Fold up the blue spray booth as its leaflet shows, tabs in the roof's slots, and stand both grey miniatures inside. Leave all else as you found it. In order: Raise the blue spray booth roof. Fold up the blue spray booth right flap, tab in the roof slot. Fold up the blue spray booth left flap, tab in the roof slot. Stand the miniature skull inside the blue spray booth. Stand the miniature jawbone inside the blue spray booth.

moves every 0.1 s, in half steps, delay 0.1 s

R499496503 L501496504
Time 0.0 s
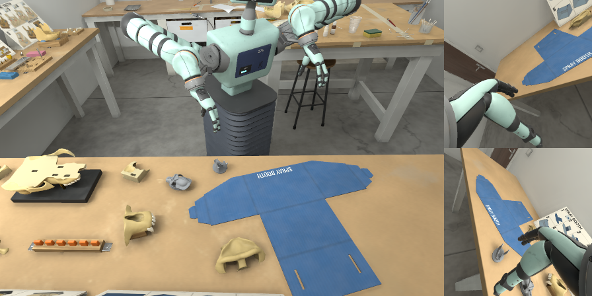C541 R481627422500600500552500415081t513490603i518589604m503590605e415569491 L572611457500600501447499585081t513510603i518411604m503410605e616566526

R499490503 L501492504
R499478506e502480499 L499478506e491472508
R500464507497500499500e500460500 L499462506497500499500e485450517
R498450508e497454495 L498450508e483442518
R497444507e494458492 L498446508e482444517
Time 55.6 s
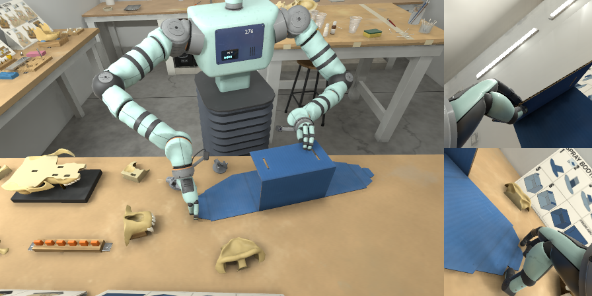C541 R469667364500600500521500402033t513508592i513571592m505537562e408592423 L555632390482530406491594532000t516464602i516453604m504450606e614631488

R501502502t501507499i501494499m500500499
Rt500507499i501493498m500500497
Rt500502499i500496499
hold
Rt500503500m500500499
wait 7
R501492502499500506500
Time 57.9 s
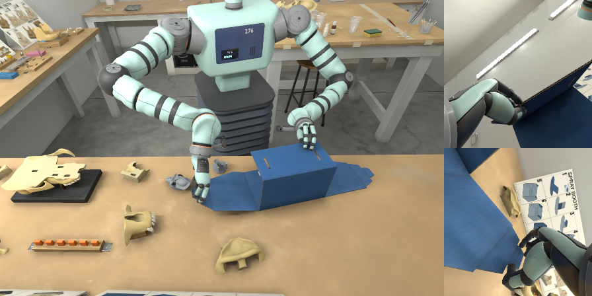C541 R473647365458590491521500402024t514514591i514565591m505537557e420583415 L555632390482530406492594532000t515465602i516454604m500450606e614630488

R532456508494500530500t500510497i501490497m500500499 Lm502517492
R521472506496500519500
Rt501512497i502488496 Lm500514493
Lt504475485m497510496
R499496503
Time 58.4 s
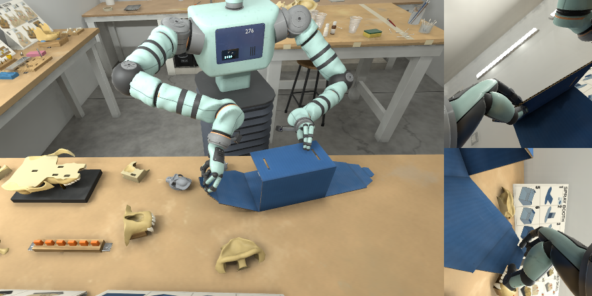C541 R478639365440579486521499402024t513514591i513565592m505537556e430580411 L555632390482530406491594532000t517465602i517454604m508452606e614630488

Ri501489497m500501499 Lm498512494
R501496502t501510500i501492501m500500502
Rt501504508i500501510m500499517
Rt500490513i500516513m498518541 Lm500514493
Rt500475511i502524509m498547545
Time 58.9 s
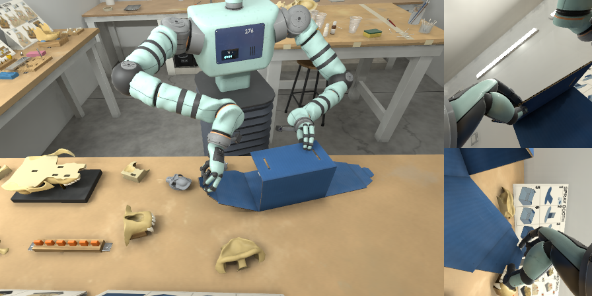C541 R478639366440579486521499402020t514517594i513564596m505536561e430580411 L555632390482530406491594532000t516465602i516454604m504451606e614630488

Rt499474505i504519503m499547530
Rt499485499i504508499m500532509 Lt505475486m498512495
Rt499493498i503503499m500515499
Rm500509499
Rm500506500
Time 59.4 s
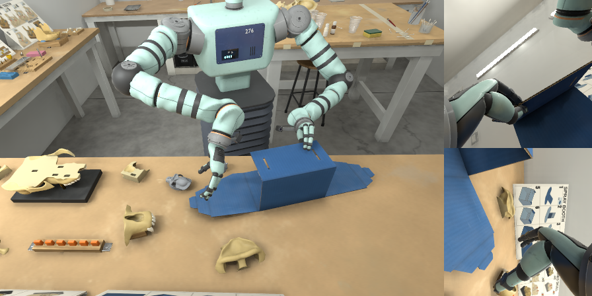C541 R478639366440579487521500402081t513491604i517588604m503584605e430580411 L555632390482530406491594532000t517464602i516453604m506451606e614630488

R495502503501486497500t500510501i500490501m500492500 Li500512495m498513493
R488508503499462491500t500516501i500485501m500487500
R481512503497444488500t500515501i500485501m500488500
R479512504496438486500t500512500i500488500m500489500e414492540 Lm500515492
R479512504497436485500t500506500i500494500m500495500e417484545
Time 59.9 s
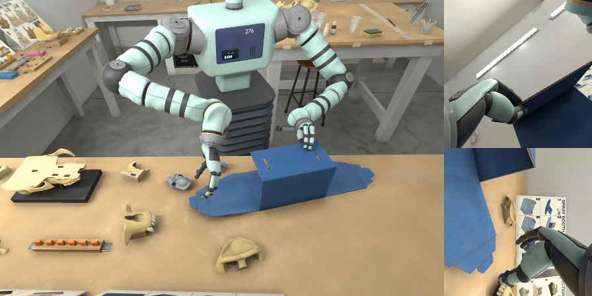C541 R476641365449581472545497411060t513503605i518575605m503577605e419581415 L555632390482530406491594532000t516464602i516453604m504450606e614630488

R481512503497436485500t500505500i500495500m500495500
R479512502497436485500i500498500m500499500
R478512500497436485500t500511499i500493500m500497500
R478514500497436485500t499500500i500499500m500499500
R478514500497436485500t500507499i500495499m500496499
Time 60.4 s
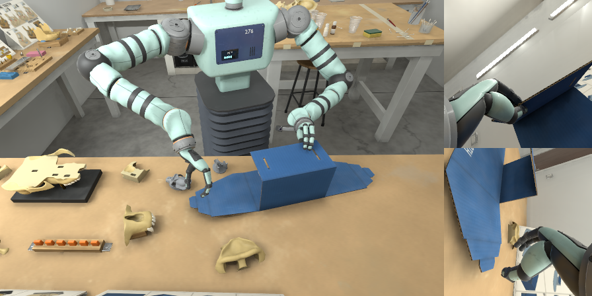C541 R472645364484585449586486451044t513513605i518567605m503570605e400577427 L555632390482530406491594532000t516464602i516453604m504450606e614630488

R478514500497436485500t500496500i500503500m500498500
R477514498497436485500
R479514497497436485500
R479514497498436487500
R483510499501452490500
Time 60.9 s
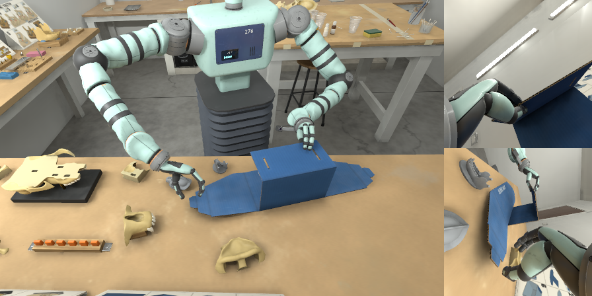C541 R467649363528582450596473509043t513512604i518567605m503568605e399575429 L555632390482530406491594532000t516464602i516453604m504450606e614630488

R493504500501478494500
hold
hold
hold
hold
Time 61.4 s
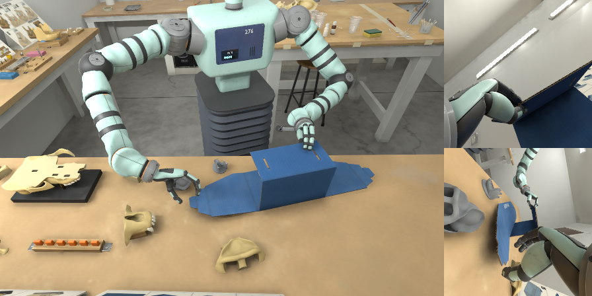C541 R465651363542580458590468529044t513512604i518568605m503568605e403578425 L555632390482530406491594532000t516464602i516453604m504450606e614630488

hold
R501494502
hold
hold
hold
R516518506
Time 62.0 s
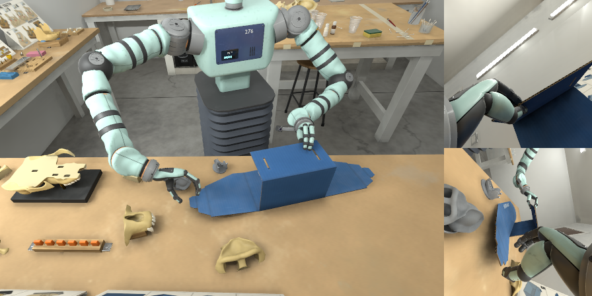C541 R465650363542580458590468529044t513512604i518568605m503568605e403578425 L555632390482530406491594532000t516464602i516453604m504450606e614630488

R528538510
R530536509
R524520508
R522498507499502498500
R522482507497506495500
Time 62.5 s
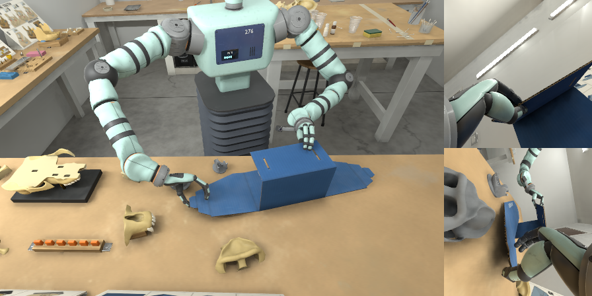C541 R471658364542580458590468529044t513512604i518568605m503568605e405583424 L555632390482530406491594532000t516464602i516453604m504450606e614630488

R516472506494508492500
R511466505494508487500
R506468506492510484500
R505472504491512479500
R505472504491512479500
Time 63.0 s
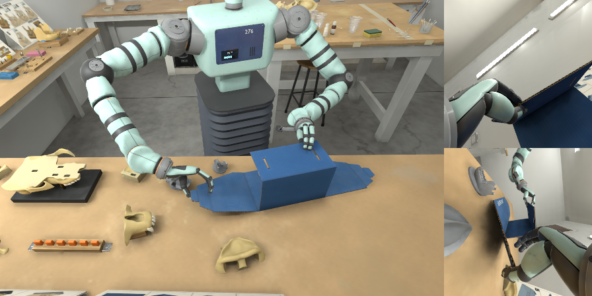C541 R475651365546574451589461524045t513511604i518568605m503568605e401583427 L555632390482530406491594532000t516464602i516453604m504450606e614630488

R505470504491512479500
R505470504490512478500
R505470504490512478500
R506470506490510481500
R505472504491510482500
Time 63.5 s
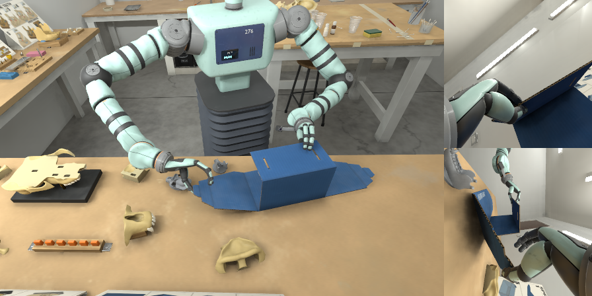C541 R476643366553558438581445518044t513511604i518568605m503568605e395590434 L555632390482530406491594532000t516464602i516453604m504450606e614630488

R504482502494506487500
Rt499501501
hold
hold
Rt500500499i500495500m500495500
hold
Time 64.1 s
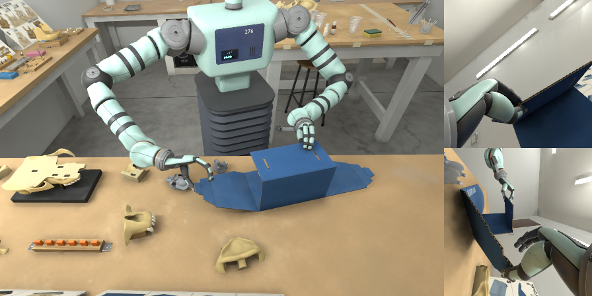C541 R477640366555552434578439517045t512511605i518568605m503568605e394593436 L555632390482530406491594532000t516464602i516453604m504450606e614630488

Ri500495500m500495500
Ri500495500m500495500
Ri500495500m500495500
Ri500495500m500495500
Ri500495500m500495500
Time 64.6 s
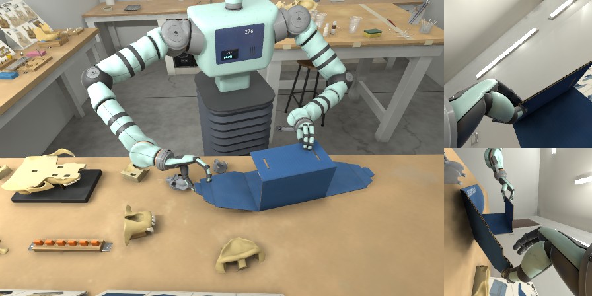C541 R477640366555552434578439517038t513510604i518561605m503561605e394593436 L555632390482530406491594532000t516464602i516453604m504450606e614630488

Ri500495500m500495500
Ri500495500m500495500
Ri500495500m500495500
Ri500495500m500495500
Ri500495500m500495500
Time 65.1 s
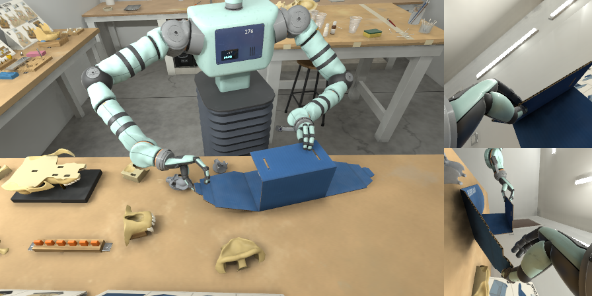C541 R477640366555552434578439517030t513510604i518552605m503552605e394593436 L555632390482530406491594532000t516464602i516453604m504450606e614630488

Ri500494500m500495500
Ri500494500m500495500
Ri500494500m500495500
Rt500506500i500498499m500499499
Rt501515499i499494497m500498498 Lt507476486m501516492
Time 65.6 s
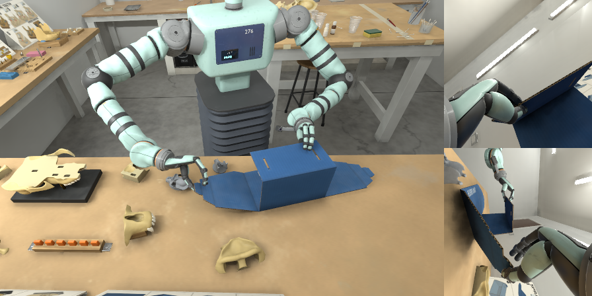C541 R477640366555552434578439517022t513510604i518545606m503545605e394593436 L555632390482530406491594532000t516464602i516453604m504450606e614630488

Rt502525496i499488493m501496497
Rt502528492i499487491m501493496 Lm499514493
Lm496511495
Rt502520493i497486493m500492498
Rt502518494i498483492 Lm498514493
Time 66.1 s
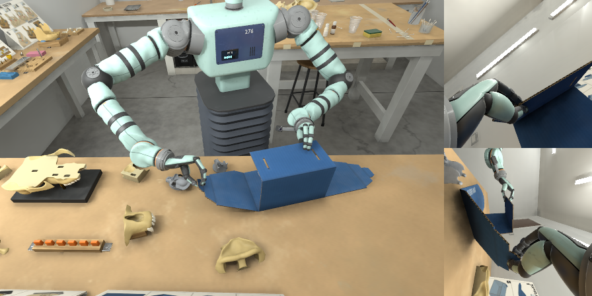C541 R477640366555552434578439517000t513527602i518538603m504539602e394593436 L555632390482530406491594532000t517465602i516454604m507451606e614630488

Rt502518493i498482491m500493498 Lm500515492
R498498501t503522491i497482489m500492497 Lt506476486m501517492
R497500499t503524491i497483490
R496500501 Lm499515493
R496500501 Lm498513493
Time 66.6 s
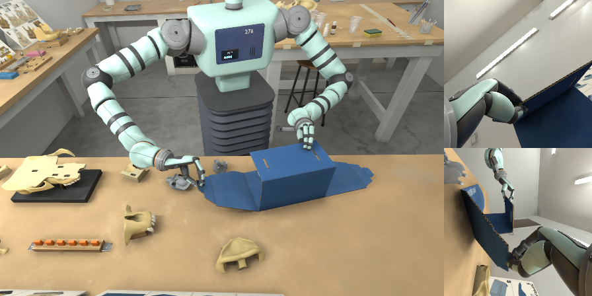C541 R477640366555552434578439517000t513526603i517536603m504535603e394593436 L555632390482530406491594532000t517465603i516454604m506451606e614630488

R496500501
R497500502 L501502502m501516491
R497502502
R497500502
hold
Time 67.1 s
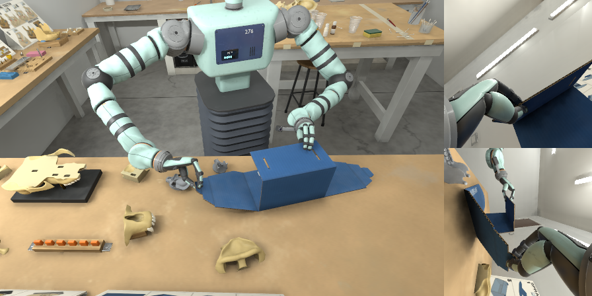C541 R475641365555552434578439517000t514525604i517535603m504535603e394594437 L555632390482530406491594532000t517465602i516453604m504451606e614630488

hold
hold
R506494501492502524500
R511494502485502546500t502525490i497485491m501493496
R513494506483500554500
